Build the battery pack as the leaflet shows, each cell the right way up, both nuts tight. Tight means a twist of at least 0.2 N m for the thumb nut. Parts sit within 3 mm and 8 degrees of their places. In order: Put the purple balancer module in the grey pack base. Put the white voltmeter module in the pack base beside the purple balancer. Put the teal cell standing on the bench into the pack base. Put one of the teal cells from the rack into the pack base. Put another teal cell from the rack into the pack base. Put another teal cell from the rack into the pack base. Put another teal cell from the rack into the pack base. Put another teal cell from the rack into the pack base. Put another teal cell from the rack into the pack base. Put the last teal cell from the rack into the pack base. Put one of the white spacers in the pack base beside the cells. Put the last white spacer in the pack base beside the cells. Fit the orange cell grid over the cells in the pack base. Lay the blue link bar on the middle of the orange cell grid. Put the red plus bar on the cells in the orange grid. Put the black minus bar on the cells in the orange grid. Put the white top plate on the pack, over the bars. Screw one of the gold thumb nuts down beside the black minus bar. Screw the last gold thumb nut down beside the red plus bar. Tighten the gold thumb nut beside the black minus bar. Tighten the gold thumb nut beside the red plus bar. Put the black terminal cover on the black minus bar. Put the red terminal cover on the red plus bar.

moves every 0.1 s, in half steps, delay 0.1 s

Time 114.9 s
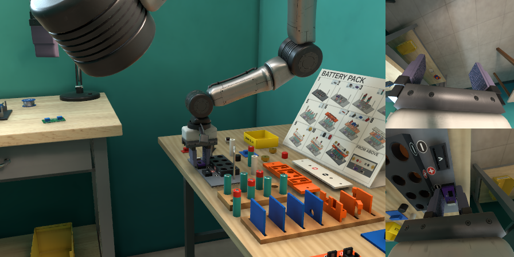C516 R500606527492600501404493473028e576528544 L443516428501600504478504402094e474500360

R500472500
R500448502
R503426507e519484530
R511406518500504500500
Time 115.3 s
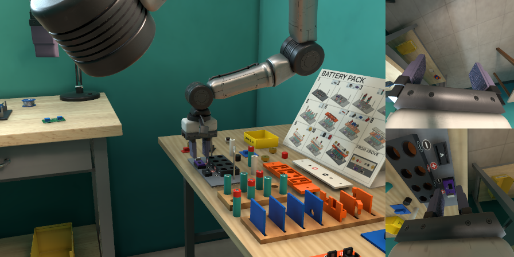C516 R499600527492600501404493473028e578527545 L443516428501600504478504402094e474500360

R517398536500506500505
R526410562500510500500
R534434586500514500500
R541466602498518500500
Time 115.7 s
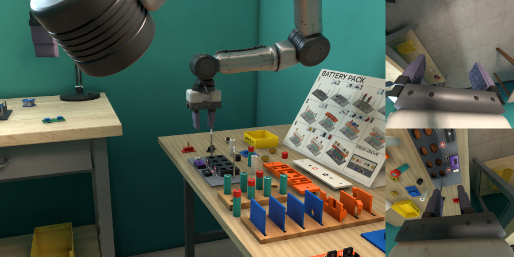C516 R503578537491600502403492478033e585521555 L443516428501600504478504402094e474500360

R545492611498520500500
R545506611500520498500e537456540
R543512610502520498500
R540518610500520500500
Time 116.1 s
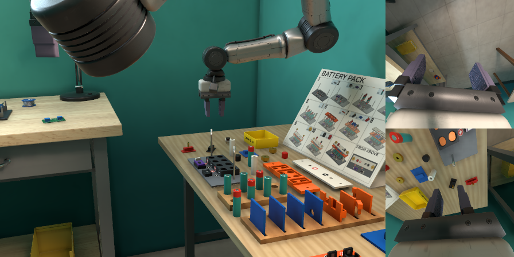C516 R512577560493600503401493492033e594512564 L443516428501600504478504402094e474500360

R540524608500520500500
R538534605500518500500
R535544601502516500500
R532562586502514500500
